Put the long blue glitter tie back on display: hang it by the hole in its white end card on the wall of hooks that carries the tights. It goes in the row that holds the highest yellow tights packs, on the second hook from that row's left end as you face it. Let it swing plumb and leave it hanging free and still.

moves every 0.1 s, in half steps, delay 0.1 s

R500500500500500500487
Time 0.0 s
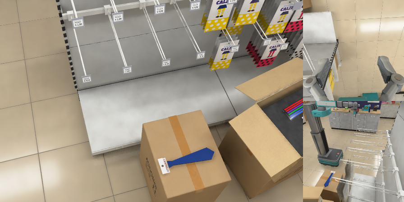C558 R371713413500600501404500472070e376664389

R517500510503496499500
R542500524504488498500
R573500537506480497500
R596500546508476493500
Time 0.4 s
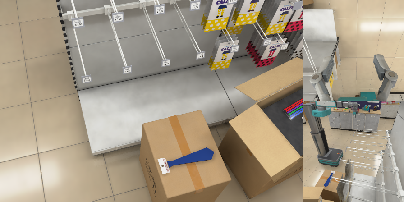C558 R379713418501600504407503464057e383664392

R610498549509474492500
R614498547510472490500
R617498542509472489500
R618496535508472486500
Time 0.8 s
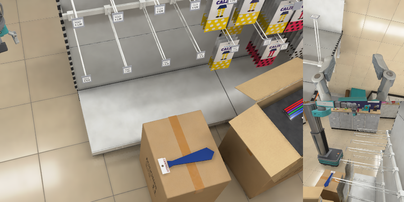C558 R400712427506599510415510449057e396664396

R618496531506472485500
R619496526506472485500
R621496523504472484500
R622494517503472483500
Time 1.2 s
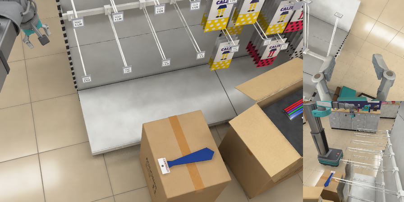C558 R425712433513598516429520433057e415664400

R622494512503474483500
R622494508501474482500
R623494503499474481500
R623494499497474482500
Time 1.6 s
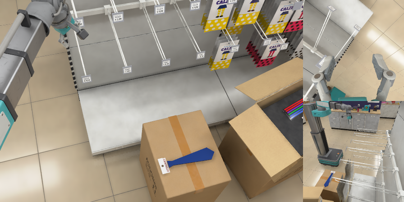C558 R452710436521596520446529421057e434664401

R623492494497476482500
R623492490497476482500
R621492486495476481500
R621492482493476480500
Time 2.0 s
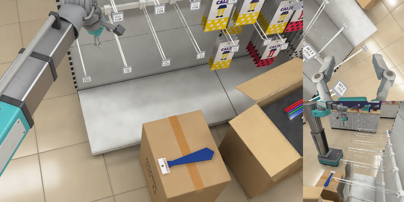C558 R478709434529593522466532412057e453664400

R621492477493476480500
R620492472491476479500
R617492468490478478500
R615490464489478480500
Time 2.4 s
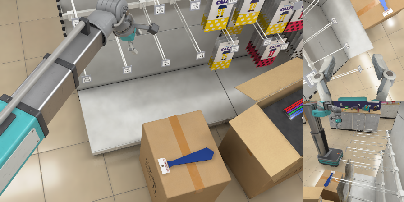C558 R504708429538590523487529405057e472664396

R615490460488478481500
R614490457486478480500
R612490454485480482500
R609490450483480481500
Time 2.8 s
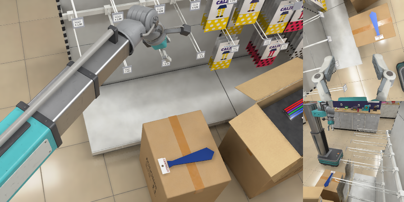C558 R529706421547586521506520402057e490664390

R610488445483480481500
R607488442483480481500
R591490446484484484500
R568492458486488488500
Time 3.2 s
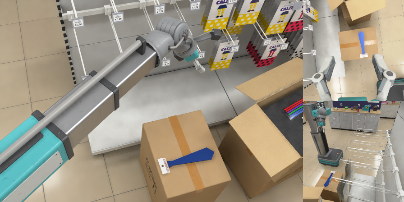C558 R552704409555581518523506403057e507664382

R539494476491492492500
R517496491
R503498499
hold
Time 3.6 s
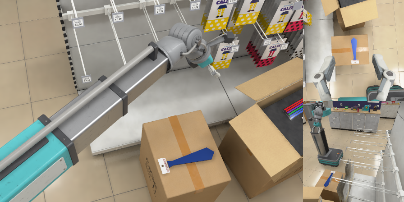C558 R559703404558580516528500404057e514664378

hold
R500502500
R500506500
R500512500e500512500
R498520499e500520500
R498528499e500528500
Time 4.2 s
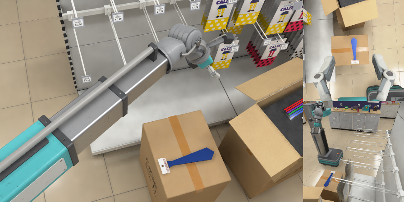C558 R559705404558580516527500404057e514666378

R499534502e500534500
R501540503e502538501
R500544500e502542501
R500550500e503544499
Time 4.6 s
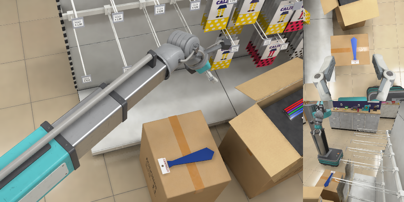C558 R559711405558580516527500404057e514672378

R500556500e506544501
R500558500e506544501
R500556500e503544499
R500554500e503544499
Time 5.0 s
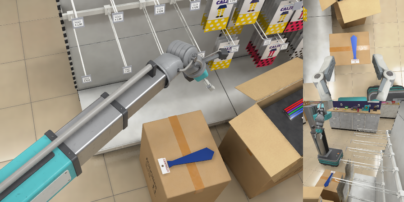C558 R559722405557581516527500404057e515682378

R500552500e501544498
R500556500e501544498
R498554499e501544498
R500554500e501544498
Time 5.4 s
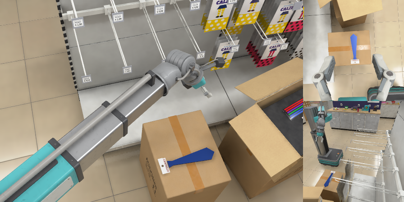C558 R559732405556581516527500404057e515692378

R500554500e500544500
R500554500e502544501
R500554500e501544498
R500552500e500544500
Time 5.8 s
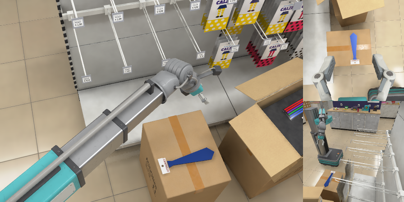C558 R559742404556581516527500404057e515702378

R500552500e500544500
R500554500e500544500
R500554500e503544499
R500556500e503544499
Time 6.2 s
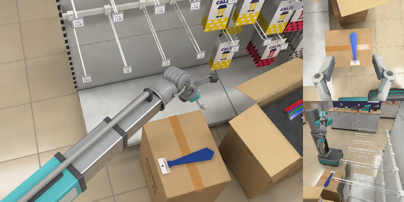C558 R559752404557581516527500404057e515712378

R500552500e500544500
R500552500e500544500
R498552499e500544500
R500554500e500544500
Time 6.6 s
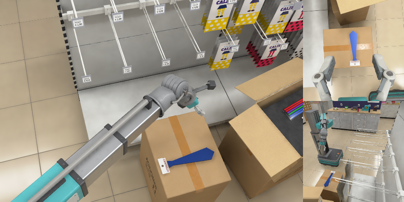C558 R559762404557581516527500404057e515722378

R500552500e502544501
R500556500e503544499
R500554500e500544500
R500554500e502544501
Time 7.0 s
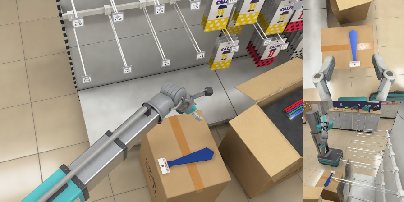C558 R559772404557581516527500404057e515732378

R500552500e500544500
R500554500e500544500
R500554500e500544500
R500554500e500544500
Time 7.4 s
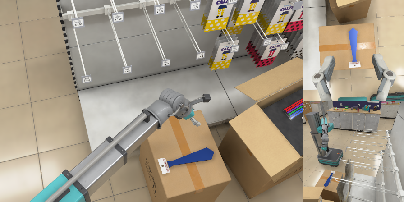C558 R559782404557581516527500404057e515742378

R500552500e500544500
R500554500e500544500
R500552500e500544500
R500550500e498544499
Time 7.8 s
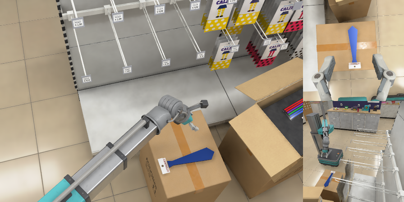C558 R559792404557581516527500404057e515752378

R500542500e497544498
R500534500e497538498
R498524499e498526499
R500516500e500516500
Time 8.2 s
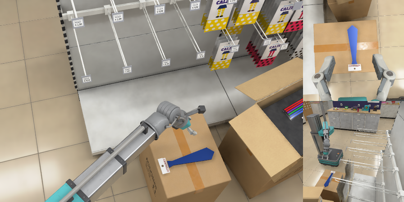C558 R559801404558580516527500404057e514762378

R500508500e500508500
hold
hold
R500502500
R500506500
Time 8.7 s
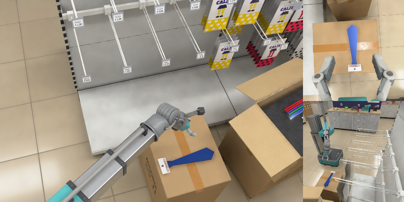C558 R559803404558580516527500404057e514764378

R500512500e500512500
R500520500e500520500
R500528500e500528500
R500534500e500534500
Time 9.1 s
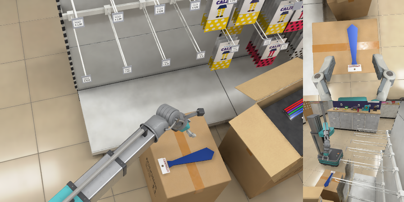C558 R559805404558580516527500404057e514766378

R500540500e500540500
R500548500e502542501
R500554500e503544502
R500556500e506544501
